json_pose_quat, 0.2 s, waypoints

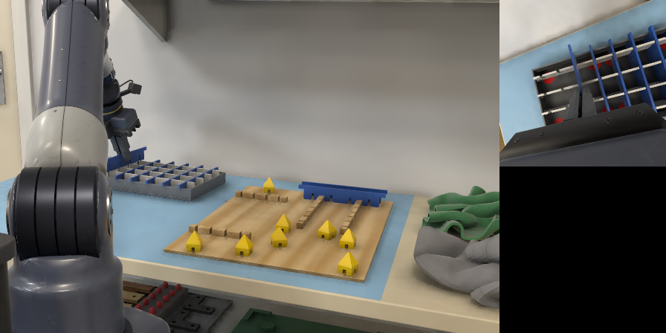R 667 275 862, 42 -3 -91, -7 -100 0, 3. Base. Camera -534 -448 1171, 92 31 -23, 33 -94 2
{"arm": {"position": [0.667, 0.275, 0.862], "rotation": [0.010, 0.976, -0.034, 0.215], "gripper": 0.003}, "base": [0.000, 0.000, 0.000]}

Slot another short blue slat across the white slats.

{"arm": {"position": [0.669, 0.276, 0.862], "rotation": [0.008, 0.975, -0.030, 0.219], "gripper": 0.000}}
